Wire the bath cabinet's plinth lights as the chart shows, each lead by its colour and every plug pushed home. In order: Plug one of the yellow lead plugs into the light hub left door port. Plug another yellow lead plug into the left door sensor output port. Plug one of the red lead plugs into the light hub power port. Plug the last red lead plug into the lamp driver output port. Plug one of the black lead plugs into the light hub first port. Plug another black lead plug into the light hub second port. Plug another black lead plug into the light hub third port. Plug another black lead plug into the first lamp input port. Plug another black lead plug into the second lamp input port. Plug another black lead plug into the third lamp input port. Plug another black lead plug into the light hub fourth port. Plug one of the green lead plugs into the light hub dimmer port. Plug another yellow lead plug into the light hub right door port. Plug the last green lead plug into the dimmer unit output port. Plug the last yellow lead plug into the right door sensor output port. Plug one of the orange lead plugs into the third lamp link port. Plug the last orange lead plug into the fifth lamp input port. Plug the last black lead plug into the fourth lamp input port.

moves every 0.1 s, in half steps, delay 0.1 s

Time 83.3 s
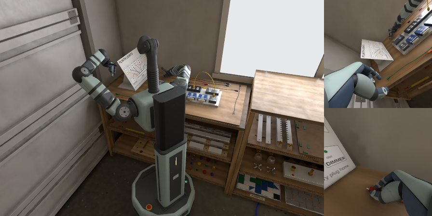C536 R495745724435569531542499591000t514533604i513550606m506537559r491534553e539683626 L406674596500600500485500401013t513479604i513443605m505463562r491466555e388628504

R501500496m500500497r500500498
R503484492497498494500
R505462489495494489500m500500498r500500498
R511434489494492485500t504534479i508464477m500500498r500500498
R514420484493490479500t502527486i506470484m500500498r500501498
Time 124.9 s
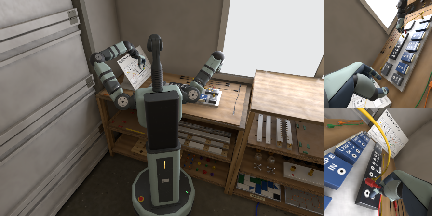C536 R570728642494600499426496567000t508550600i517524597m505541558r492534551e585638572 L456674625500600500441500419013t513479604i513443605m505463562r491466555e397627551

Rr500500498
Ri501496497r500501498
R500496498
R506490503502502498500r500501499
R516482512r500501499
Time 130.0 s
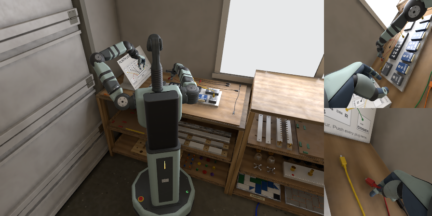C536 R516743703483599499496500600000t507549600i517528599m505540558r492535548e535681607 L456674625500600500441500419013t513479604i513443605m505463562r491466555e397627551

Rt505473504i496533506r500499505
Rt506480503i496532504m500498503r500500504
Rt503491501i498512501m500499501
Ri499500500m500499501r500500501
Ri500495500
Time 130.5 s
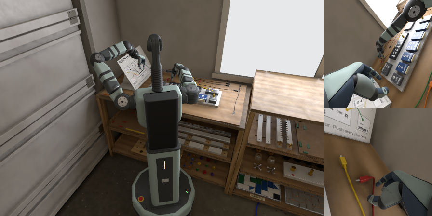C536 R516743703483599499496500600016t513521604i512563605m505537562r492534556e535681607 L456674625500600500441500419013t513479604i513443605m505463562r491466555e397627551

hold
hold
hold
R503496494500502502500
R505490493503506506500
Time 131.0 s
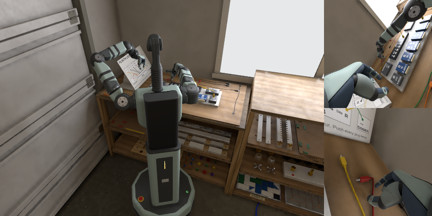C536 R516743703483598499496500600014t513521604i512559605m505536562r492534555e535681607 L456674625500600500441500419013t513479604i513443605m505463562r491466555e397627551

R507482495504508512500
R507478493502510518500
R509480493503514522500
R507482493505516524500
R509484493505516526500
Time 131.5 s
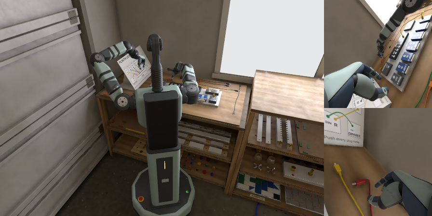C536 R517739702469595504507497600014t513521604i512559605m505536562r492534555e541673607 L456674624500600500441500419013t513479604i513443605m505463562r491466555e397627551

R509486491505516526500
R509486491505516526500
R509488493503516526500
R511490495503516526500
R511494495503516526500
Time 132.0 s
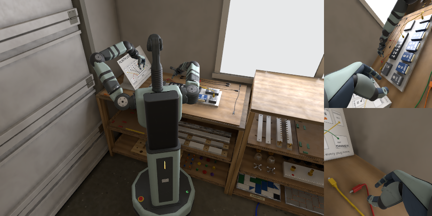C536 R519735701449585515523497597014t513521604i512559605m505536562r492534555e552668605 L456674624500600500441500419013t513479604i513443605m505463562r491466555e397627551

R511494493505516524500
R511496491505516522500
R509496493505512520500
R505498495502510516500
R504500498501506510500
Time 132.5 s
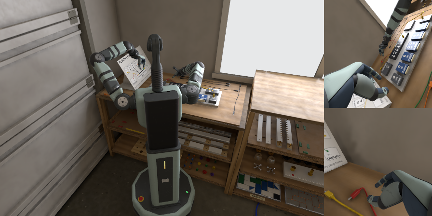C536 R521734701436572526536499593014t513521604i512559605m505536562r492534555e561668603 L456674624500600500441500419013t513479604i513443605m505463562r491466555e397627551

R502498498501502506500
hold
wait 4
R498498498
R496498499
hold
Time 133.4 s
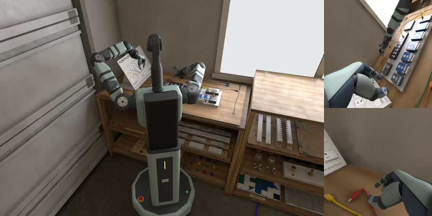C536 R521734701433570527538500593014t513521604i512559605m505536562r492534555e562669603 L456674625500600500441500419013t513479604i513443605m505463562r491466555e397627551

R500498498
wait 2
R506498497500502500500 L504498498 B500500502
R513498494 L508498499500502500500 B500500504
R521498493500504500500 L512500502500504500500 B500500508
R529498492500504500500 L519500504500504500500 B500500511
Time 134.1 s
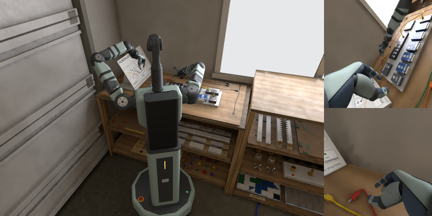C536 R522734701434570527538500593014t513521604i512559605m505536562r492534555e562669603 L456674625500600500441500420013t513479604i513443605m505463562r491466555e398627551

R537498491500506500500 L523500503500506500500 B500500514
R545498488502506500500e529502490 L527498505500508500500 B500500517
R551498487502508500500 L529498506500508500500 B500500519
R555498487500508500500 L533500506500508500500 B500500521
R557496487500508500500 L535498508502508500500 B500500521
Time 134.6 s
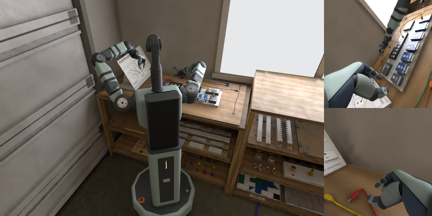C536 R522734701434569528538499592014t513521604i512559605m505536562r492534555e564668604 L456674625500600499440499420013t513479604i513443605m505463562r491466555e400627549

R559498486500508498500 L535498508502508500500 B500500522
R559498486500510498500 L535498508500508500500 B500500523
R557498487500510500500 L533500506500510500500 B500500522
R553498487500508500500 L531500506500510498500 B500500521
R549496490500508500500 L531500506500508498500 B500500520
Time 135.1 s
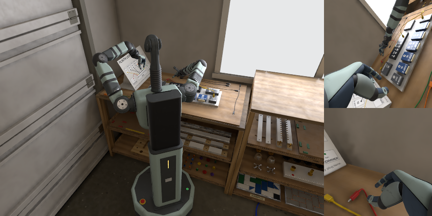C536 R522734701434570528538500592014t513521604i512559605m505536562r492534555e565666606 L456674625499600499441499420013t513479604i513443605m505463562r491466555e403626547

R545498488500506500500 L527498505500506500500 B500500518
R539498489500506500500 L523498503502506500500 B500500515
R531498492500504500500 L518498502502504500500 B500500512
R521498493500504500500 L512500500500504500500 B500500509
R514496496 L506500499 B500500505
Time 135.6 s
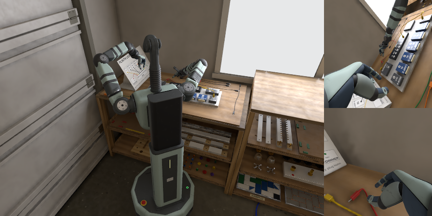C536 R521734701434570527538500593014t513521604i512559605m505536562r492534555e566665607 L456674624500600500441500419013t513479604i513443605m505463562r491466555e405626545

L502500500
L500498498
R498498496
hold
hold
hold
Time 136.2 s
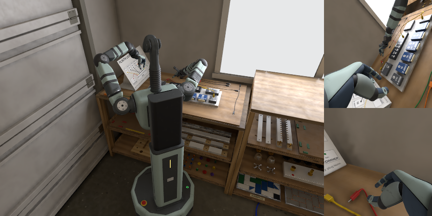C536 R521734701434570528538500592014t513521604i512559605m505536562r492534555e566665608 L456674625500600499441499419013t513479604i513443605m505463562r491466555e405626545

R498496498501494496500t500502500i500497500
R496496499503490492500t500508498i501492498
R492494499504484485500t500501500i500500501
R488494500506478483500t500502500i500498500
R486494500508476481500t501513496i502488496m500500498r500500498
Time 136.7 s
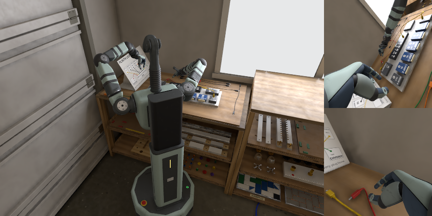C536 R520734701437575522527494596010t513524604i513556605m505536562r492534555e564664608 L456674625500600499441499419013t513479604i513443605m505463562r491466555e405626545

R486494500507474479500t500498501i500499500m500500501r500500501
R486494500507472477500t500496501i500503501m500500501r500500501
R484494500507472477500i499508502r500500501
R486496502507474479500
R484496502507474479500
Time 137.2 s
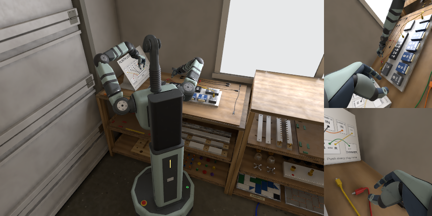C536 R517734702448584514503486599010t513523604i513555605m505536563r492534556e560663610 L456674625500600499441499419013t513479604i513443605m505463562r491466555e405626545

R484496500507474477500
R486494500507474477500
R486494500509472479500
R484498498507472479500
R486500498507474479500
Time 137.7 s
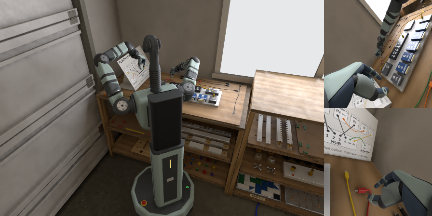C536 R514733702464593509474481595011t513523604i513556605m505536563r492534556e553663612 L456674625500600499441500419013t513479604i513443605m505463562r491466555e405626545

R486498500507474479500
R486498500507474479500
R484498500507472477500
R486500500507472477500
R488500498507474479500
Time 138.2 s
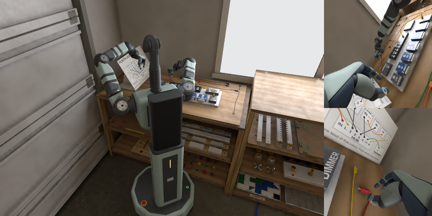C536 R510734703482598508448484584011t513523604i513556605m505536563r492534556e546664614 L456674625500600499441499419013t513479604i513443605m505463562r491466555e405626545

R488502498507474479500
R486502498509472479500
R486504498509472477500
R484504498507474477500
R486504498507476479500
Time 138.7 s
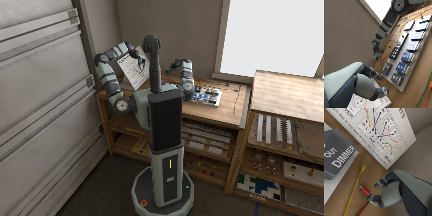C536 R507735704501599513424493565011t513523604i513556605m505536563r492534556e538668616 L456674625500600499441499419013t513479604i513443605m505463562r491466555e405626545

R485504496506478481500
R489502495504482485500
R491502495505486489500
hold
R498496496502498498500
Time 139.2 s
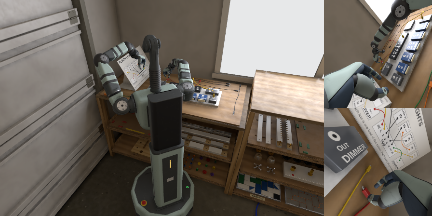C536 R505737704511598518415500553011t513523604i513556605m505536563r492534556e534671616 L456674625500600499441499419013t513479604i513443605m505463562r491466555e405626545

hold
R499496496500500500500
R499498496
hold
hold
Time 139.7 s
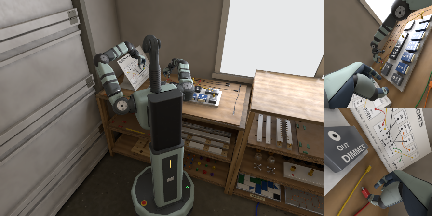C536 R505737704511598518415500553011t513523604i513556605m505536563r492534556e534671617 L456674625500600499441499419013t513479604i513443605m505463562r491466555e405626545

R502500498
R502504502
R502510504
R502514504500502500500
R500516502
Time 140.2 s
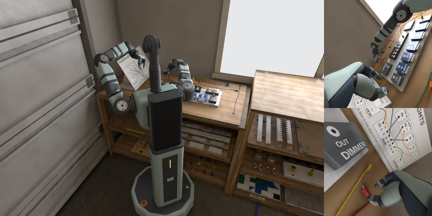C536 R506738706511598518415500553011t513523604i513556605m505536563r492534556e534674617 L456674625500600499441500419013t513479604i513443605m505463562r491466555e405626545

R498516498
R499518496
R499518496
R499514496
R499510494
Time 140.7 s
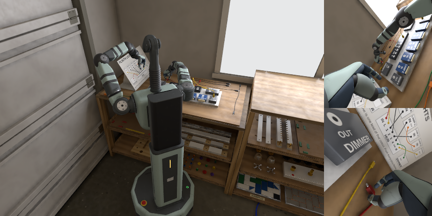C536 R506744707511598517415500553011t513523604i513556605m505536563r492534556e533683617 L456674625500600499441499419013t513479604i513443605m505463562r491466555e405626545

R501504494
R499500494
hold
R499500494
hold
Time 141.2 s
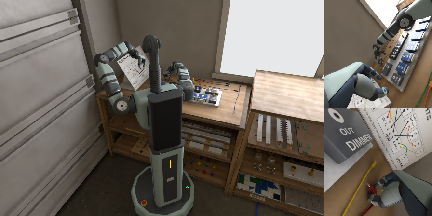C536 R506745707511598517416500554011t513523604i513556605m505536563r492534556e533684617 L456674625500600499441500419013t513479604i513443605m505463562r491466555e405626545

Rt500501500
R501500492t500505500i500497500
hold
Rt500505500i500497500
Rt501505500i500496500
Rt501505500
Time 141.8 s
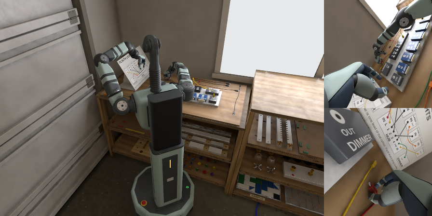C536 R506745706511598518415500553006t512526605i513553605m505536563r492534556e533683617 L456674625500600499441500419013t513479604i513443605m505463562r491466555e405626545

Rt501506499i500496500
Rt500507499i500496500
Rt501504499i500498500
Rt501507498i501494498m500500498r500500498
Rt501510497i501492497m500500497
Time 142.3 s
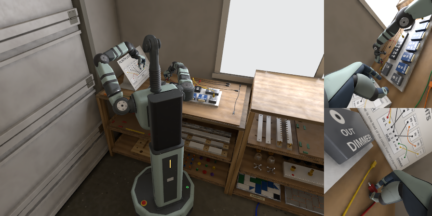C536 R506745706511598518415500553002t512529605i513551606m505536563r492534556e533683617 L456674625500600499441500419013t513479604i513443605m505463562r491466555e405626545

Rr500500497
Rt501511497i501492497m500500497
Rm500500497r500500498
hold
Rt502510497m500500497r500500498
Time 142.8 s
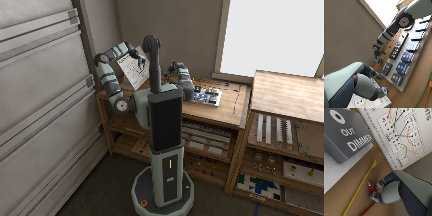C536 R506745706511598517415500553001t512530605i513550605m505537558r492534552e533683617 L456674625500600499441500419013t513479604i513443605m505463562r491466555e405626545

R499500494500506500500
R499498494500512500500
R501496494498518502500t502508497i501493498m500500498r500500498
R501494496498524502500t502507498i501494499m500500498
R504492498500530500500t502505499i501496499m500501499r500501499
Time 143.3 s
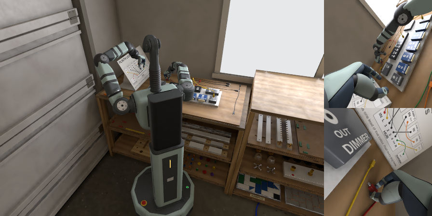C536 R506745706512598515421500562001t512530605i513550605m505537555r492534550e533678617 L456674625500600499441499419013t513479604i513443605m505463562r491466555e405626545

R504492499500532500500t501505499m500500501
R504494499499532504500r500501501
R506496499497532506500m500500502
R506498499497532508500
R504498499497532508500
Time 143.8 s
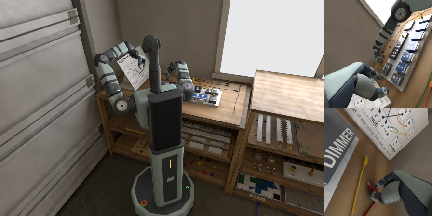C536 R508744707512599510443499582002t512529605i514551605m505537556r492535550e530671616 L456674625500600499441499419013t513479604i513443605m505463562r491466555e405626545

R504498498497532508500
R506496497497532508500
R506498497495532509500
R506498499495532509500
R504500499497532508500
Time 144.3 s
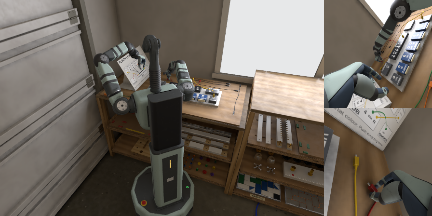C536 R509744707506600503470499595002t512530605i514551605m505537557r492535550e529670616 L456674625500600499441500419013t513479604i513443605m505463562r491466555e405626545

R504498499497530508500
R504498498498528512500
R506498497498526516500
R508500497499522522500
R508500497501520524500
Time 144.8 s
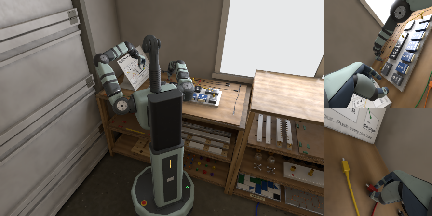C536 R510744707494600500495499600001t512530605i514550605m505537557r492535550e528670616 L456674625500600499441500419013t513479604i513443605m505463562r491466555e405626545

R508500497502518528500
R506500497502516528500
R506502497502518528500
R505502495502518528500
R503504496502512530500i500495499r500500501
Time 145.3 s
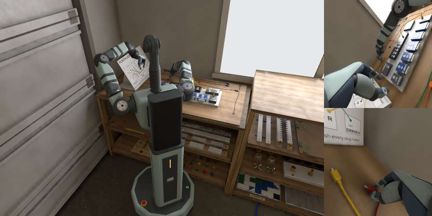C536 R511745708467594505515499599000t512531604i514550605m505537557r492535550e539670616 L456674625500600499441500419013t513479604i513443605m505463562r491466555e405626545

R503504496504508530500t501505499
R503504496506506531500t502505498i501493498r500500499
R503506494506504531500t502506498i501492497m500500499
R501506494506504533500t501507498m500500498
R501506494506504531500i501491497r500501498
